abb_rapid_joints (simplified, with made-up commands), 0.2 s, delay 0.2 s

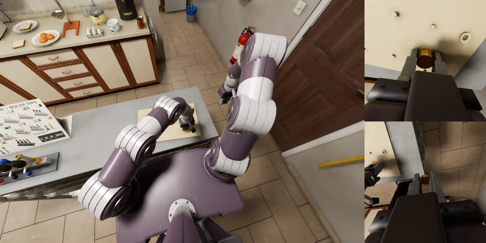R joints 31 26 30 92 1 32 -30, 402 -390 1047, 0 1 -100, -1 -100 -1, 20. L joints -47 73 17 61 0 29 46, 384 -155 845, 0 0 -100, -1 -100 0, 34. Torso joints 856. Base. Camera 4 -20 1713, 45 -12 -89, -27 -96 0
T_ROB_R: MoveAbsJ [30.5,26.2,29.8,91.9,0.6,32.2,-30.2], v10, fine, tool0;
T_ROB_R: g_MoveTo 20.0;
T_ROB_L: MoveAbsJ [-46.7,73.2,16.8,61.4,0.1,28.6,45.9], v10, fine, tool0;
T_ROB_L: g_MoveTo 34.1;
Set_torso [856.4];
Set_base [0.0,0.0,0.0];

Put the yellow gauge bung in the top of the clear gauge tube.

T_ROB_R: MoveAbsJ [30.5,26.1,29.8,92.0,0.6,32.1,-30.2], v10, fine, tool0;
T_ROB_R: g_MoveTo 17.4;
T_ROB_L: MoveAbsJ [-46.4,66.9,18.4,66.6,0.5,27.5,45.2], v150, fine, tool0;
T_ROB_L: g_MoveTo 29.2;
Set_base [0.0,-0.1,0.0];
